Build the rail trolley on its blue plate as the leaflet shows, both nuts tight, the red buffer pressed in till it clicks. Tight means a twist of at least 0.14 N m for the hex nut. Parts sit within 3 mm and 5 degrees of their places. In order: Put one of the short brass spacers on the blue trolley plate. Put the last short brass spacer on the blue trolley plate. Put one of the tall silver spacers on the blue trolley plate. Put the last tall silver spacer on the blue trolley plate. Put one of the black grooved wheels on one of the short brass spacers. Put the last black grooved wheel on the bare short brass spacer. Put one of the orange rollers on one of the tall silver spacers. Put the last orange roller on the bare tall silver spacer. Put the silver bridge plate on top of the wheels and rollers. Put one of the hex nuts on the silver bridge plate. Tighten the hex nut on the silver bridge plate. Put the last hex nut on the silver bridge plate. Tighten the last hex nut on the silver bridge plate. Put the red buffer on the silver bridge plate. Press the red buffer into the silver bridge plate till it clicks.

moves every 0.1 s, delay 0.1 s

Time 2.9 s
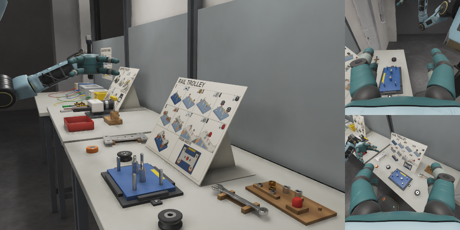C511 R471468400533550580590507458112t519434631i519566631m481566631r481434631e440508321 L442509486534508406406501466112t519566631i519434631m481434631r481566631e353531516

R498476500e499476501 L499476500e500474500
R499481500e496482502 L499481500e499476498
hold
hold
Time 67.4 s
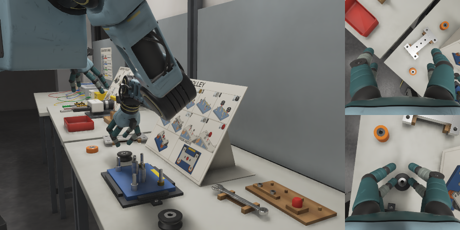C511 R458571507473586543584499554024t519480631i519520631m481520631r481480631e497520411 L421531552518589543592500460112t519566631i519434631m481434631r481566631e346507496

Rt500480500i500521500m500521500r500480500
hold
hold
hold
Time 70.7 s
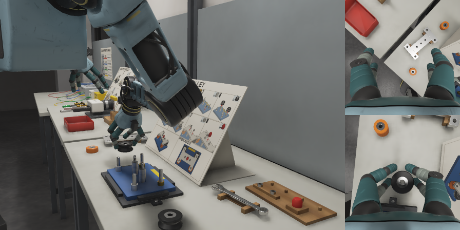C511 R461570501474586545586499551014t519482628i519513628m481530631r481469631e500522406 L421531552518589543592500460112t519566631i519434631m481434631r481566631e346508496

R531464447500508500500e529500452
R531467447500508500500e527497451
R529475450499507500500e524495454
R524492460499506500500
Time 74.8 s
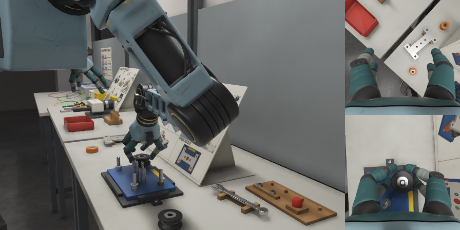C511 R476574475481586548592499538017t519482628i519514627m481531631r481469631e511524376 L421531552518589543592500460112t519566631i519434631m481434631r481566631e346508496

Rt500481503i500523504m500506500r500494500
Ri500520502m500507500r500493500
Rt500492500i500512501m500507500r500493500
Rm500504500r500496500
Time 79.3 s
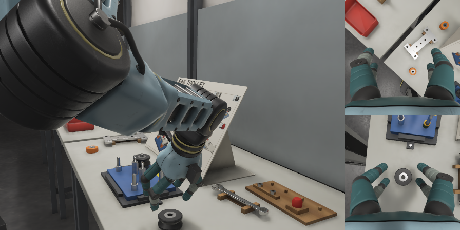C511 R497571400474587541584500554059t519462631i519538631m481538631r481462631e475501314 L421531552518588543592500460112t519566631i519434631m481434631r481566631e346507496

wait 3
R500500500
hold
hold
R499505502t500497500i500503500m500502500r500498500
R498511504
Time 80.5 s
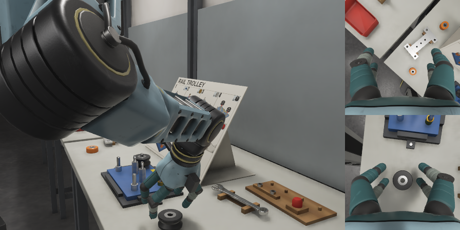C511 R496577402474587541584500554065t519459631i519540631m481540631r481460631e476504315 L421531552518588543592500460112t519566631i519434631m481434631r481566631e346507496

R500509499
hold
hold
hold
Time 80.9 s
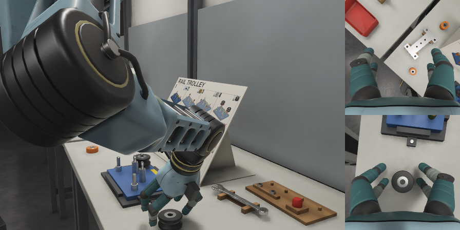C511 R496580402474587541584500554065t519459631i519540631m481540631r481460631e475506317 L421531552518588543592500460112t519566631i519434631m481434631r481566631e346507496

R500501500t500506500i500494500m500494500r500506500
Rt500512500i500488500m500488500r500512500
Rt500512500i500488500m500488500r500512500
Rt500512500i500488500m500488500r500512500
Rt500508500i500491500m500499500r500501500
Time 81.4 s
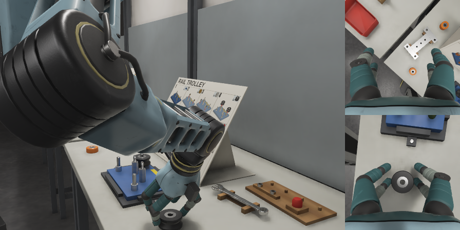C511 R496581402474587541584500554040t519472631i519529631m481532632r481468631e475506317 L421531552518588543592500460112t519566631i519434631m481434631r481566631e346507496

Rt500501500i500496499m500494499r500506499
Rt500502499i500493497m500487497r500513497
Rt500506497i500487495m500480495r500520495
Rm500480495
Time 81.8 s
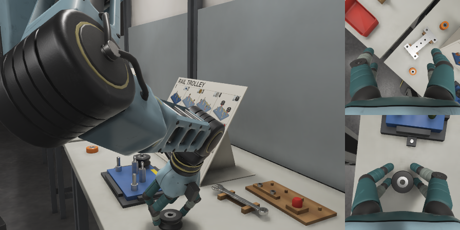C511 R496581402474587541584500554030t519476630i519522630m481531631r481468631e475506317 L421531552518588543592500460112t519566631i519434631m481434631r481566631e346507496

R500500499
Rt500501500i500497499
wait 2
R499496499
R499490500
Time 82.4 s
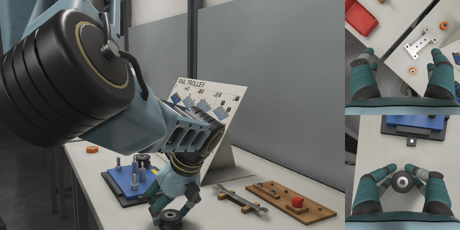C511 R496581402474587541584500554015t519481628i519512627m481531631r481469631e475506317 L421531552518588543592500460112t519566631i519434631m481434631r481566631e346507496

R499480502
R498472507500499500500
R496468519500497500500
R494468533500495500500
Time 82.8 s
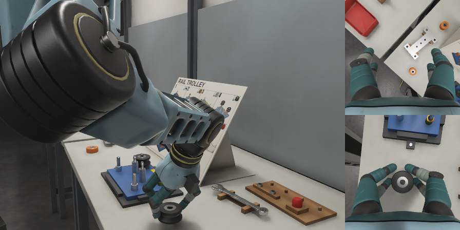C511 R496574403474587541584500554015t519481629i519512627m481531631r481469631e477504316 L421531552518588543592500460112t519566631i519434631m481434631r481566631e346507496

R493469545500494500500e530526524
R493469552500493500500e533533534
R491469555500493500500e533537544
R490469556501493500500e531538552
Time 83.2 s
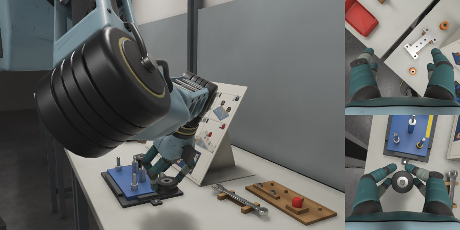C511 R494565415472588539581500559015t519481629i519512627m481531631r481469631e485511322 L421531552518588543592500460112t519566631i519434631m481434631r481566631e346507496

R489471555501494500500i500501500e527536557
R490477552501494500500e522532558
R492494540501495500500e513522546
R495510527501496501500e504514530
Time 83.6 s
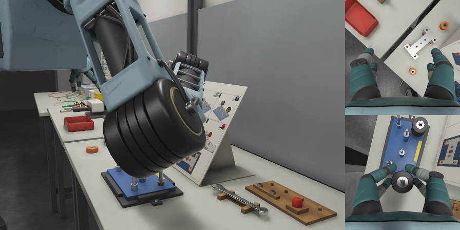C511 R491556434469588537576499565015t519481629i519513627m481531631r481469631e494523340 L421531552518588543592500460112t519566631i519434631m481434631r481566631e346507496

R497519513
R499519504
R500513500
hold
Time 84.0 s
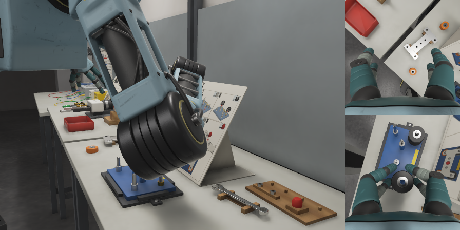C511 R490560441467587536574500567016t519481629i519513627m481531631r481469631e495527347 L421531552518589543592500460112t519566631i519434631m481434631r481566631e346508496

R500502499500500499500
hold
hold
hold
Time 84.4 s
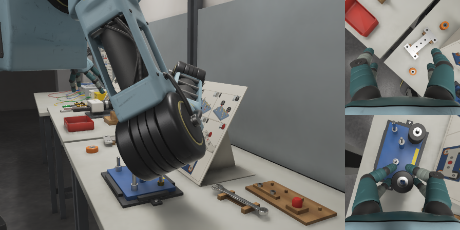C511 R490562441468588536574499567016t519481629i519513627m481531631r481469631e495527347 L421531552518589543592500460112t519566631i519434631m481434631r481566631e346507496

hold
R500501499
R500503500
R500505501
R500506500
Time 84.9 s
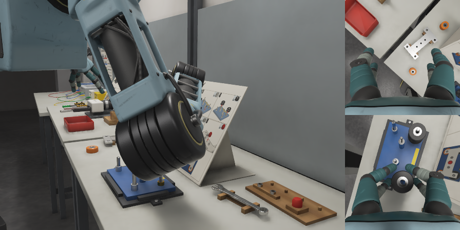C511 R490563441468588536574499567016t519481629i519513627m481531631r481469631e495527347 L421531552518589543592500460112t519566631i519434631m481434631r481566631e346507496

R499506500
R499506499
R499507499
R500507499
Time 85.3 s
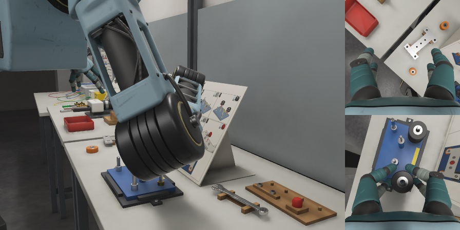C511 R490565442468588536574500568016t519481629i519513627m481531631r481469631e495527347 L421531552518589543592500460112t519566631i519434631m481434631r481566631e346507496

R500507499
R500507499
R499506499
R499506498
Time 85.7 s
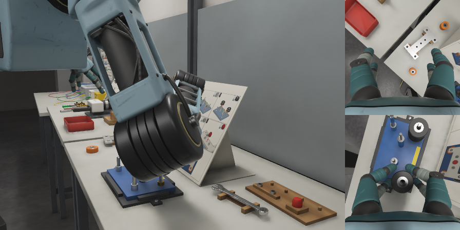C511 R490567442468588536574499568016t519481629i519513627m481531631r481469631e494527347 L421531552518589543592500460112t519566631i519434631m481434631r481566631e346507496

R499507498
R500507498
R500507499e496502501
R500506499
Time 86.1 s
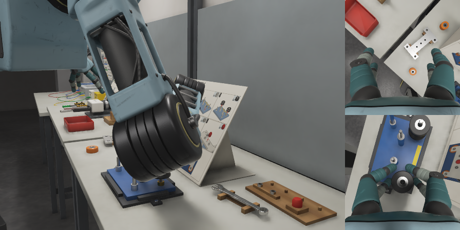C511 R490570442468588536574499567016t519481629i519513627m481531631r481469631e494527347 L421531552518589543592500460112t519566631i519434631m481434631r481566631e346507496

R500506500
R500506500
R500506500
R500505499
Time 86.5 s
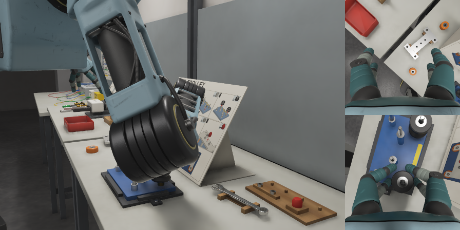C511 R490572442468588536574500567016t519481629i519513627m481531631r481469631e493528347 L421531552518589543592500460112t519566631i519434631m481434631r481566631e346507496

R500504499
hold
hold
hold
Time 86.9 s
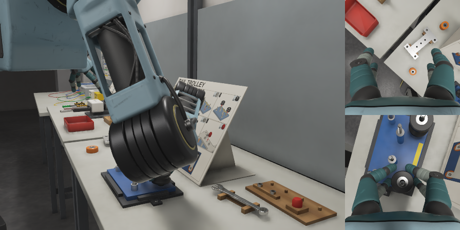C511 R490573442468588536574499568016t519481629i519513627m481531631r481469631e493528347 L421531552518588543592500460112t519566631i519434631m481434631r481566631e346507496

Rt500499500i500502501m500483496r500517496
Rt500491502i500511504m500493499r500508499
Rt500484502i500521504m500503500r500497500
Rt500483502i500522503m500507500r500494500
Ri500516501m500508500r500493500
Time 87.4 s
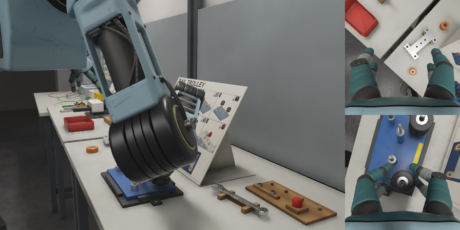C511 R490574442468588536574499567040t519470630i519526630m481532631r481467631e493528347 L421531552518589543592500460112t519566631i519434631m481434631r481566631e346507496

Rm500506500
Rm500502500r500498500
hold
R500496499
R500491499
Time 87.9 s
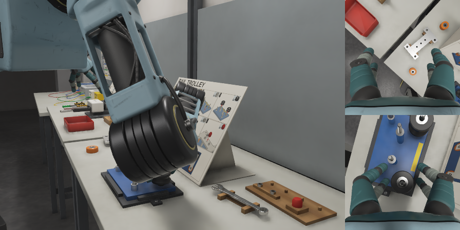C511 R490574442468588536574499567059t519462631i519537631m481538631r481462631e493528347 L421531552518589543592500460112t519566631i519434631m481434631r481566631e346507496

R500484499
R501477498500501500500
R507476493500505500500e502496493
R519482484500511500500e499492483
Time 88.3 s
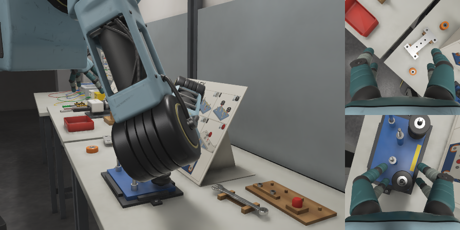C511 R491568442468588536574499567059t519462631i519537631m481538631r481462631e494527346 L421531552518589543592500460112t519566631i519434631m481434631r481566631e346507496

R533489473500517501500e495486471
R546493465500523500500e493480463
R552493460500526500500e490478462
R555493460500529500500e487480466
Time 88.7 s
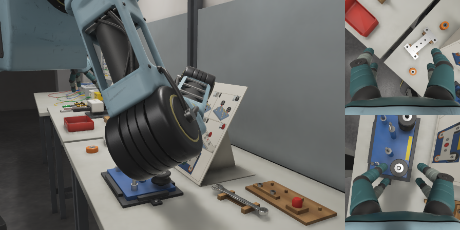C511 R499564435474587541584500554059t519462631i519537631m481538631r481462631e493523339 L421531552518589543592500460112t519566631i519434631m481434631r481566631e346507496

R556490462500530499500e485483472
R556485463499532499500e485487478
R556478464499532499500e485491484
R555473465499533499500e487495490
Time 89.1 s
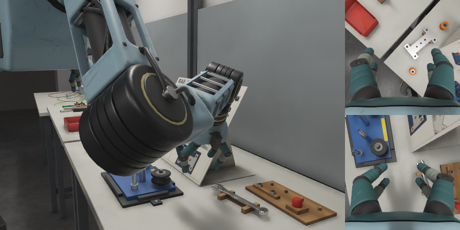C511 R518561422489587547597500524059t519462631i519538631m481538631r481462631e488517329 L421531552518588543592500460112t519566631i519434631m481434631r481566631e346507496

R553468467499534500500e491498495
R550464468499535500500e495500499
R547459471499536499500e501502502
R543454475499536499500e508502505
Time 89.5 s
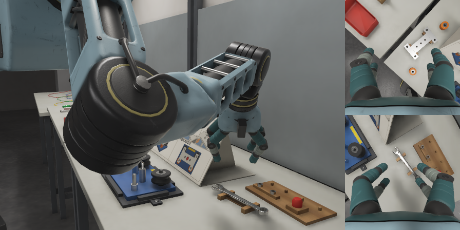C511 R536551411506588548599500486059t519462631i519538631m481538631r481462631e485516326 L421531552518588543592500460112t519566631i519434631m481434631r481566631e346507496

R539449478499537499500e517501508
R536446480499538500500e525499509
R535446481499538500500
R533448482500537500500
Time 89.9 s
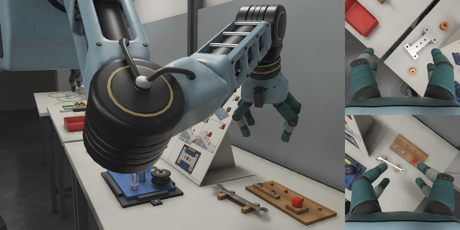C511 R550535403525588540585500447059t519462631i519538631m481538631r481462631e489516328 L421531552518588543592500460112t519566631i519434631m481434631r481566631e346507496

R530460483500533499500
R525478485500527499500
R518501488500524500500
R511522491500524500500
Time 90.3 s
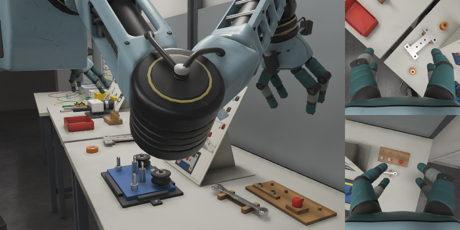C511 R561521396539588526556500417059t519462631i519538631m481538631r481462631e500513331 L421531552518588543592500460112t519566631i519434631m481434631r481566631e346507496

R506531494500524500500
R502530497499520499500
R500521499499513499500
Re499499498
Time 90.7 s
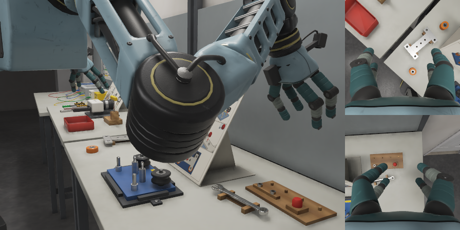C511 R563529395544588516535500407059t519462631i519538631m481538631r481462631e498515332 L421531552518588543592500460112t519566631i519434631m481434631r481566631e346507496

R499504499500502500500
R499501499
hold
hold
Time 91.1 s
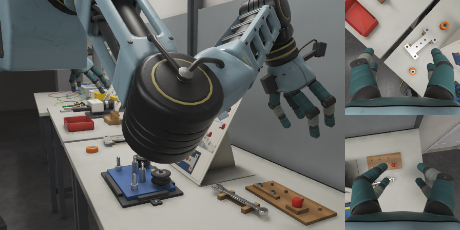C511 R563532395545588513530499405059t519462631i519538631m481538631r481462631e498515331 L421531552518589543592500460112t519566631i519434631m481434631r481566631e346507496

hold
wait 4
L501501495500504500500t500488500i500512500m500512500r500488500
L503505489500508500500
L506519480500516500500t500489500i500511500m500511500r500489500
